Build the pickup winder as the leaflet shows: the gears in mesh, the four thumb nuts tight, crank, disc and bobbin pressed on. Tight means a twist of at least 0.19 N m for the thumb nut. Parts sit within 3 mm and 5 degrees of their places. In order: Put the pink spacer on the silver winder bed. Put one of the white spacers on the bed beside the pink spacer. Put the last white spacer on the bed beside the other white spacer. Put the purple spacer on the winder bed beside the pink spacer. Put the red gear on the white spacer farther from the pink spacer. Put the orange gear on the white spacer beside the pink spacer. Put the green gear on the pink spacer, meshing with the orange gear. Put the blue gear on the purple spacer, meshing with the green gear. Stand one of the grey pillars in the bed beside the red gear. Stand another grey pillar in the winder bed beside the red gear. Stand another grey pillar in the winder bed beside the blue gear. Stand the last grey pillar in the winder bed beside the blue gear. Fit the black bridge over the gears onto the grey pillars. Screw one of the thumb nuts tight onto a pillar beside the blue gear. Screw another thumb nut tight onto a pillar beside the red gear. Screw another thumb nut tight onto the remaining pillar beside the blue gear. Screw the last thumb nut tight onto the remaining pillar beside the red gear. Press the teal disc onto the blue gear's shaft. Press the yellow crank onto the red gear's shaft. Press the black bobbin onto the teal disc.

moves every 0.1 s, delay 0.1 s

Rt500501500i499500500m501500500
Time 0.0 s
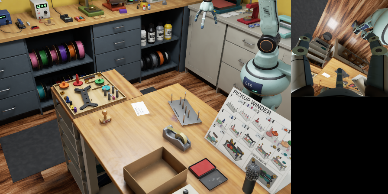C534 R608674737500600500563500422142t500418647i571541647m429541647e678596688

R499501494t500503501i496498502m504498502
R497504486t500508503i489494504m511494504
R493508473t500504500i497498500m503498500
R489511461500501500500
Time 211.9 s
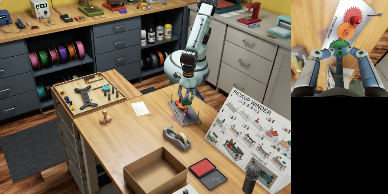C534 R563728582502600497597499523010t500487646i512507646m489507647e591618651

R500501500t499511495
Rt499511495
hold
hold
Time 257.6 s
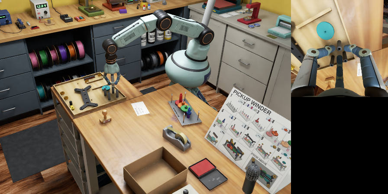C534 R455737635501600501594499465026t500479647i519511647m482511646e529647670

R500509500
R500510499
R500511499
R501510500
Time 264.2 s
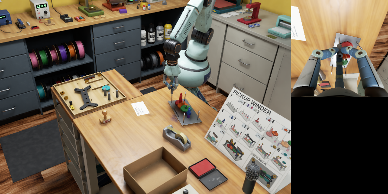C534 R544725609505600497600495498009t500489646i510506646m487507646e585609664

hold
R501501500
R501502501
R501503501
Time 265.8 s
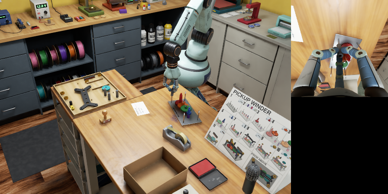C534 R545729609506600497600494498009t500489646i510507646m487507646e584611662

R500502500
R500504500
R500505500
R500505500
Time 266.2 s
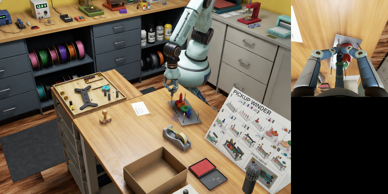C534 R545730609506600497600494498009t500489646i510507646m487507646e584611662

R500507500
R500509500t499510495i486493492m518490489
R501510500t499510495
R501510500t499511495
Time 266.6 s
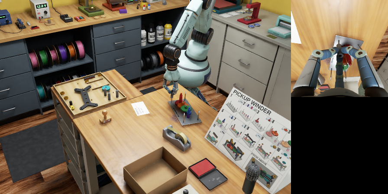C534 R545733609506600497600494498009t500489646i510506646m487507646e583612660

R501510500t499511494i486494492m518490488
R501510500
R501510501
R501510501
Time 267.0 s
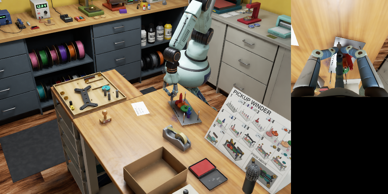C534 R545738609506600497600494498009t500488646i511506646m488507646e582614658

R501510500
R501509500
R501506500
R500504500t499512494i487496493m517491490
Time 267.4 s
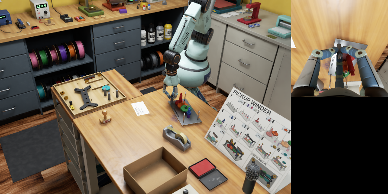C534 R545742609506600497600494498009t500488646i511505646m488507646e581616656

R500503501t499512494
R500503500t499512494
Rt499512494
Rt499512494
Rt499512494
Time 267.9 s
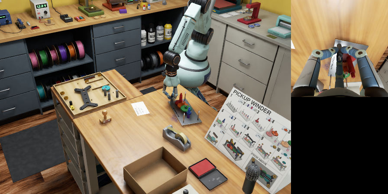C534 R545742609506600496600494498011t500487646i511506646m487507646e580616656

Rt499512494
Rt499512494
Rt499512494
Rt499509495i490496495m513493492
Rt500503499i496499499m505497498
Rt500499500i501501500m499500500
Rt500497500i503502500m497501500
Rt500495500i504503500m496503500
Rt500491500i507504500m494504500
Rm496503500
Rt500496500i504502500m498501500
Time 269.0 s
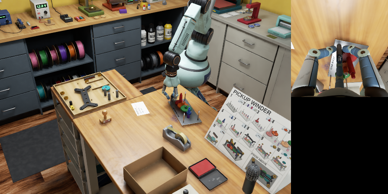C534 R545743609506600497600494498023t500480646i516509646m482510646e580617656

hold
hold
R500495500
R500489500
R500482500
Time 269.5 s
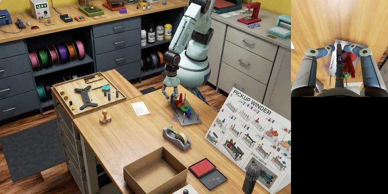C534 R545741609506600497600494498027t500478646i519511646m481511646e581616657

R500477500
R500475500
R500476500
R500480499
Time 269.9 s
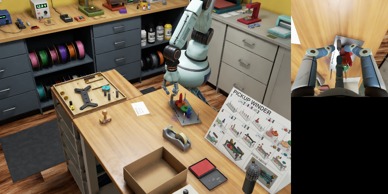C534 R545733609506600496600494498027t500478646i519511646m481511646e583612661

R500486500
R500493500
hold
hold
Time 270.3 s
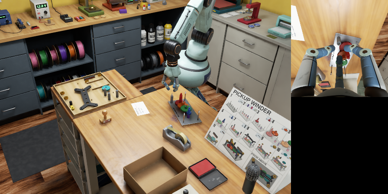C534 R545726609506600496600494498027t500478646i519511646m481511646e585610663

hold
R492500502501501500500
R483499504501504500500
R470498505501507501500
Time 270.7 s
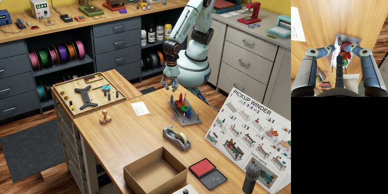C534 R543726609506600497600494497027t500478646i519511646m481511646e584610663

R461498506501509502500
R457498508501510501500
R457499509501511501500
R457499508502511502500
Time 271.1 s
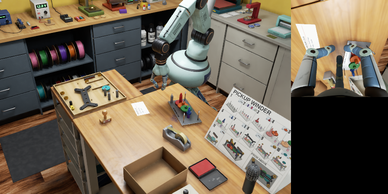C534 R524725612504600498598496481027t500478646i519511646m481511646e573613663

R457499508502510502500
R457499509501510502500
R456500510501509502500
R455503509501506501500
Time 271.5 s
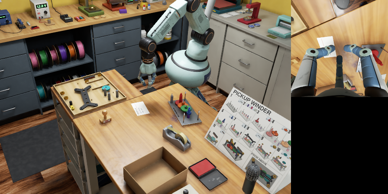C534 R507725616502600500595498468027t500478646i519511646m481511646e565617663

R455507509
R455508510
R454507510
R453506510
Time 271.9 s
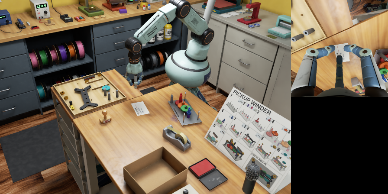C534 R487727620502600501594499465027t500478646i519511646m481511646e553625663

R454505509
R455506509
R458508509
R473510506
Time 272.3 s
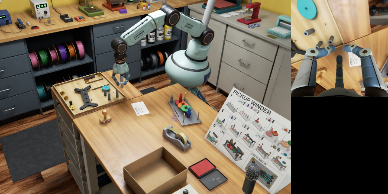C534 R467730623502600501594498465027t500478646i519511646m481511646e539638665

R489510502
R497510500
R498510500
R498507500
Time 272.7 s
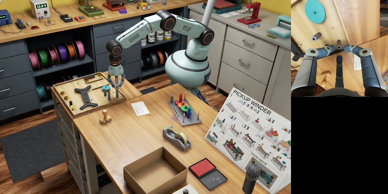C534 R462734625502600501594499465027t500478646i519511646m481511646e533645665

R499503499
R500502499
hold
R500501500
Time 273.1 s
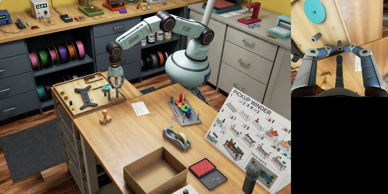C534 R462736624501600500594499465027t500478646i519511646m481511646e533647665

hold
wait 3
R500503500
R500506499
R500508499
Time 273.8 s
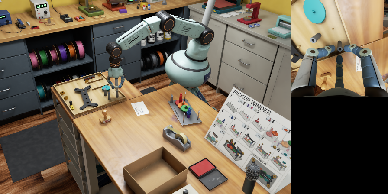C534 R462737624501600500594499465027t500478646i519511646m481511646e533647665

R500508500
R500508500
R500508500
R500509500
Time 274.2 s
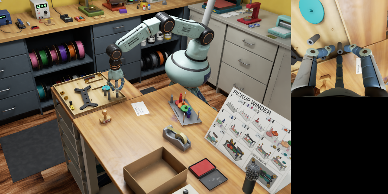C534 R462741624501600500594499465027t500478646i519511646m481511646e532649664

R500508500
R500505500
hold
hold
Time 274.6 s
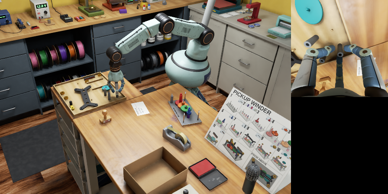C534 R462743624501600500594499465027t500478646i519511646m481511646e532650664

Rt500505500i497498500m504498500
hold
Ri497498500
Rt500505500i496498500m504498500
Rm504498500
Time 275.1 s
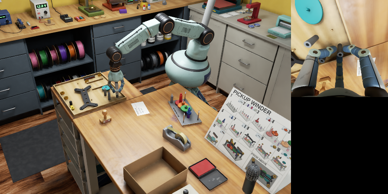C534 R462743624501600500594499465019t500483646i516509646m485509646e532650664

Rt500505500i496498500m504498500
Rt500505500i496498500m504498500
Rt500501500i499500500m501499500
Rt500505497i493496496m507495496
